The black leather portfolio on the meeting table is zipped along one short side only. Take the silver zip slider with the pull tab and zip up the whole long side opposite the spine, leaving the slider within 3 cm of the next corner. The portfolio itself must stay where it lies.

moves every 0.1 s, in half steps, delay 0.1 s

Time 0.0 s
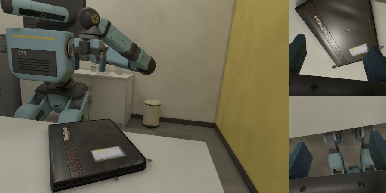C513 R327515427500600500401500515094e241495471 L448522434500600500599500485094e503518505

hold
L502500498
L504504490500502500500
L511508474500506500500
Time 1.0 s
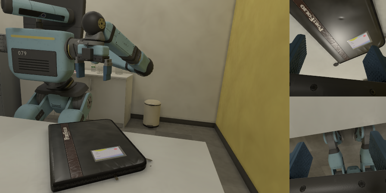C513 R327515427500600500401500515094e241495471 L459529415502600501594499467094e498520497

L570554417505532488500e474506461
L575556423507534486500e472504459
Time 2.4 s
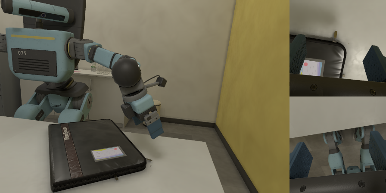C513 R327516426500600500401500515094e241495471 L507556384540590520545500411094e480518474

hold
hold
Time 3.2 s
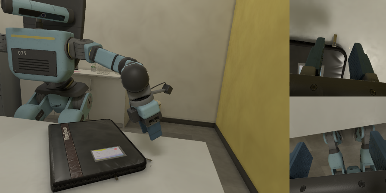C513 R327515427500600500401500515094e241495471 L510562385531594515544500410031e483521477

L510566506485500531500
L508564504485500529500
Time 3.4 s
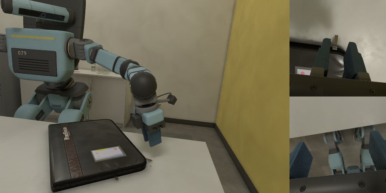C513 R327515427500600500401500515094e241495471 L511571386517598509544500410025e485525480

L504558502487500525500
L502544502489500520500
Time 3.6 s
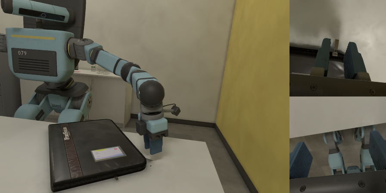C513 R327515427500600500401500515094e241495471 L512578386507600504544500410025e485528482

L502528502491500514500
L502512502496498508500
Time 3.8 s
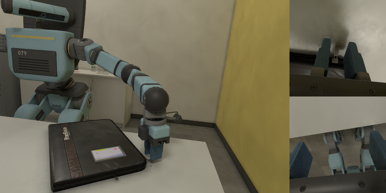C513 R327515426500600500401500515094e241495471 L512581386503600501544500410025e486529482

hold
hold
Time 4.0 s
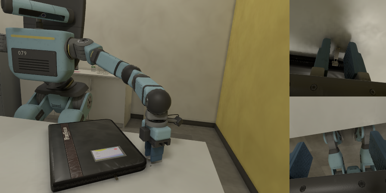C513 R327515427500600500401500515094e241495471 L512582387500600500545500411025e486530483

L498506498500502500492
L498512498
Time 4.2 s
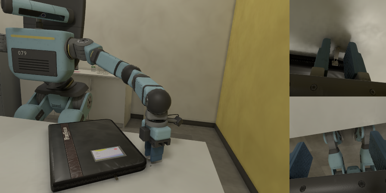C513 R327515427500600500401500515094e241495471 L512582386500600500545500410025e486530483

L498510498
L500506500
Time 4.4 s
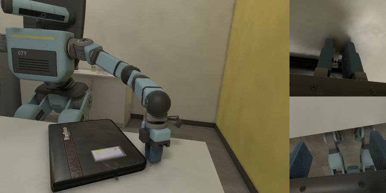C513 R327516426500600500401500515094e241495471 L512583386500600500544500410017e485530482

hold
hold
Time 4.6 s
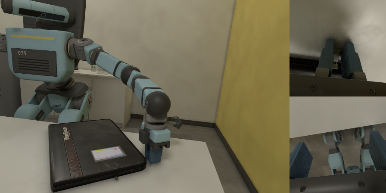C513 R327515427500600500401500515094e241495471 L512584386500600500544500410017e485530482

L500500500500500500483
hold
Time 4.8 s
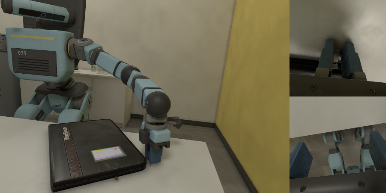C513 R327515427500600500401500515094e241495471 L512584386500600500544500410007e485530483

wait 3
L500504500
L500508500
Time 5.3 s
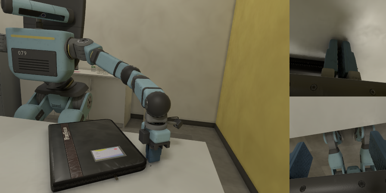C513 R327515427500600500401500515094e241495471 L512584386500600500544500410006e485530483

L498508506
L493508512
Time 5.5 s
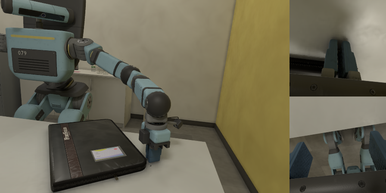C513 R327515427500600500401500515094e241495471 L512584386500600500544500410006e485531482

L489508522
L487508527502500498500
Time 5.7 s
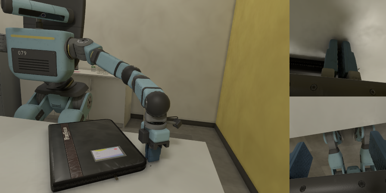C513 R327515427500600500401500515094e241495471 L511584387500600500545500410006e487531484

L487508529
L485508531504500498500
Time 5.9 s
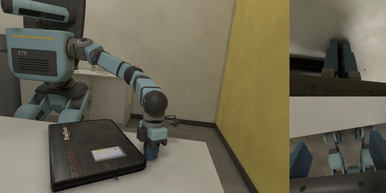C513 R327515427500600500401500515094e241495471 L509584391501600500545499411006e491531490

L485508531504500496500
L487508531
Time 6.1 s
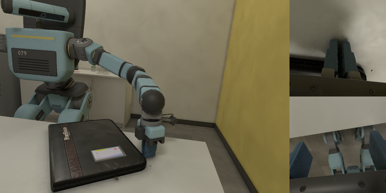C513 R327515427500600500401500515094e241495471 L508583394501600500545500411006e494531494

L487508527504502496500
L489508524
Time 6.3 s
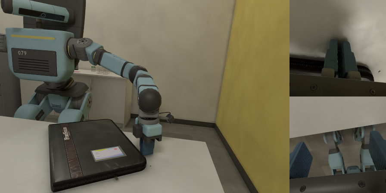C513 R327515427500600500401500515094e241495471 L507583397502600500545499411006e495531496

L493508514
hold
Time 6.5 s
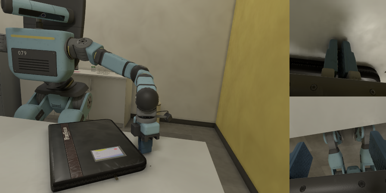C513 R327515427500600500401500515094e241495471 L505583399503600501544500410006e497530498

hold
L496508510502500498500
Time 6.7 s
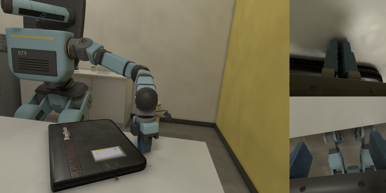C513 R327515427500600500401500515094e241495471 L505583400503600501544500410006e497530498

L491508522
L487508533502500496500
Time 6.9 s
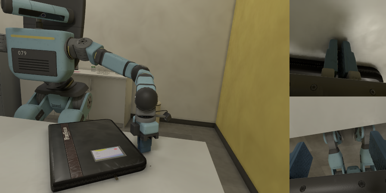C513 R327515427500600500401500515094e241495471 L504583401504600502545500410006e498530501

L482506539504500494500e523480535
L480506543504500494500
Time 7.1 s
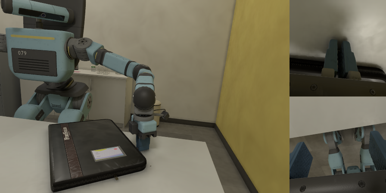C513 R327515427500600500401500515094e241495471 L503583405505600502545499411006e501528504

L480506543504500496500
L480506543504500496500
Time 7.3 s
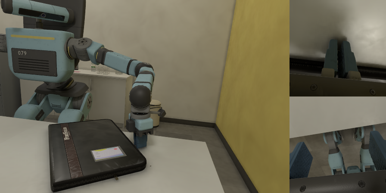C513 R327515427500600500401500515094e241495471 L501583408507600503545499411006e502526506

L480506543504500496500
L478506545504502496500
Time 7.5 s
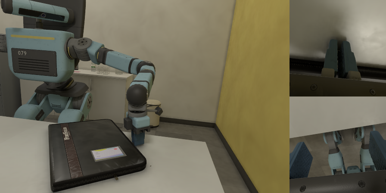C513 R327515427500600500401500515094e241495471 L498583414509600503545499411006e505524511

L478506545506502494500
L480506545
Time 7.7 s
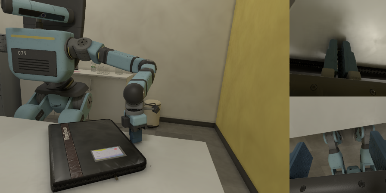C513 R327515427500600500401500515094e241495471 L496583417510599504545499410006e506522513

L480506543504500496500
L480506543504500496500
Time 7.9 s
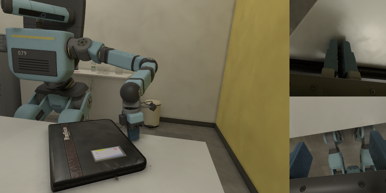C513 R327515427500600500401500515094e241495471 L494583423512599505544499410006e508519518

L480506543504500494500
L480506543504500494500
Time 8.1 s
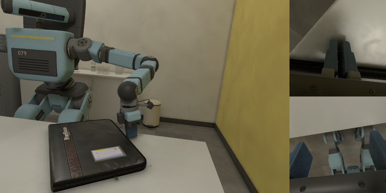C513 R327515427500600500401500515094e241495471 L491583427513599506545499410006e509517520

L480506545504500496500
L478506545504500496500
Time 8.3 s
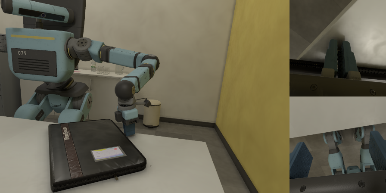C513 R327515427500600500401500515094e241495471 L489583432515599507545499411006e510514523

L480506545504500496500
L478506543504500496500
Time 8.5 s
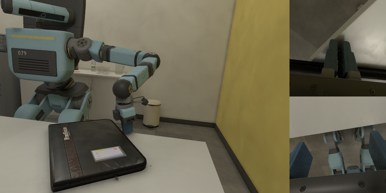C513 R327515427500600500401500515094e241495471 L487582437517598507545499411006e511512525

L480506543506500494500
L478506543
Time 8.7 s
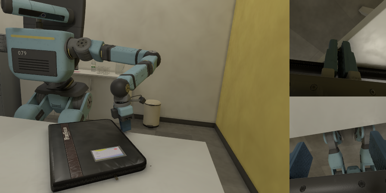C513 R327515427500600500401500515094e241495471 L485582441518598508545499411006e512510527

L478506545504502496500
L478506545504502496500
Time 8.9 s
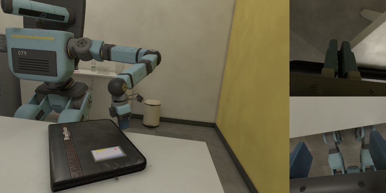C513 R327515427500600500401500515094e241495471 L483582444520598509545499411006e512509528

L480504545504500496500
L480504543504500496500
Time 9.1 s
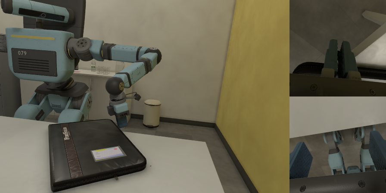C513 R327515427500600500401500515094e241495471 L481582449521597509544499410006e513506530

L480504541504500494500
L483504533504500496500
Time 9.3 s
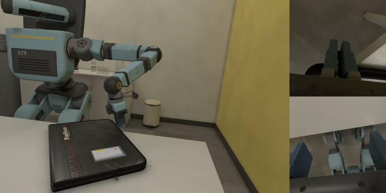C513 R327515427500600500401500515094e241495471 L479582454523597510544499410006e513504532

L485506523504500498500
L491506514
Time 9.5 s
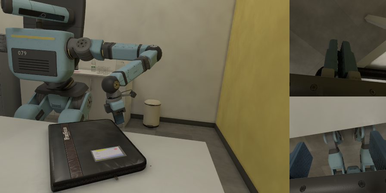C513 R327515427500600500401500515094e241495471 L476582458525596511545499411006e513502533

L496506506
hold
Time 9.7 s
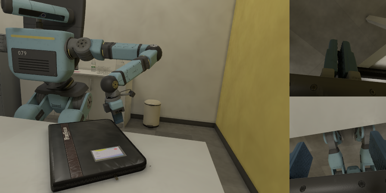C513 R327515427500600500401500515094e241495471 L476582459525596512545499410006e513502533

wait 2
L500504502
L500500500502500500522
hold
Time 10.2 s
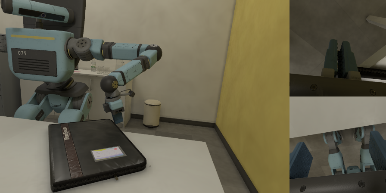C513 R327515427500600500401500515094e241495471 L475582459525596512545500411006e513502533

hold
hold
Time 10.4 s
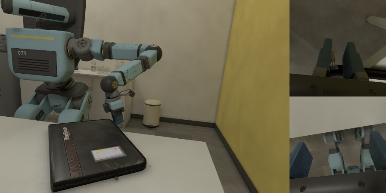C513 R327515427500600500401500515094e241495471 L475582459525596513545500411028e513502533

L500498500
L500488502
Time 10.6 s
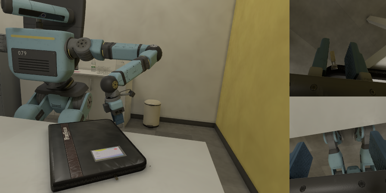C513 R327515427500600500401500515094e241495471 L475582459525596513545500411028e513503533

L502474502
L500452504
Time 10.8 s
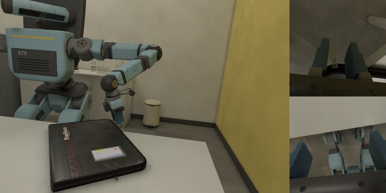C513 R327515426500600500401500515094e241495471 L476579459525596513545500411028e513501534

L498434508500500500519
L491420516
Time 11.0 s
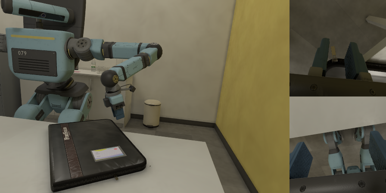C513 R327515426500600500401500515094e241495471 L475572460525596513545500411032e514498536

L485416523
L479426529
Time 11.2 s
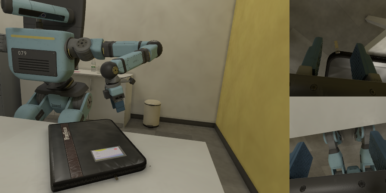C513 R327515427500600500401500515094e241495471 L474562462525596512545500411047e514494539

L481442529e499482524
L489468518500500500500
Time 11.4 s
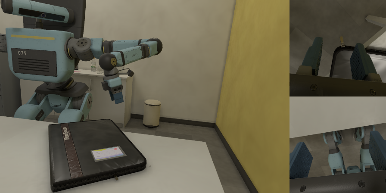C513 R327515427500600500401500515094e241495471 L471555466525596512545500410047e514492542

hold
L500500500
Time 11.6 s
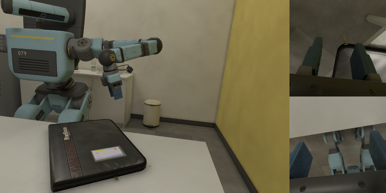C513 R327515427500600500401500515094e241495471 L471554467525596512544500410047e514491543

hold
hold
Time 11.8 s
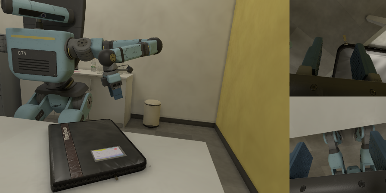C513 R327515427500600500401500515094e241495471 L471554467525596512545500410047e514491543

hold
hold
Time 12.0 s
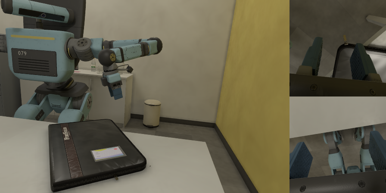C513 R327515427500600500401500515094e241495471 L471554467525596512545500410047e514491543

hold
hold
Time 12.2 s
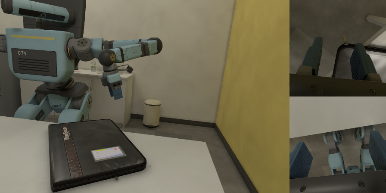C513 R327515427500600500401500515094e241495471 L471554467525596512545500410047e514491543

hold
hold
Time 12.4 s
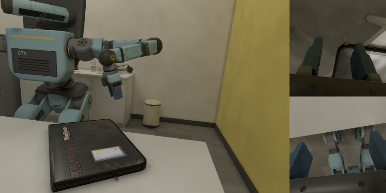C513 R327515427500600500401500515094e241495471 L471554467525596512545500410047e514491543

done
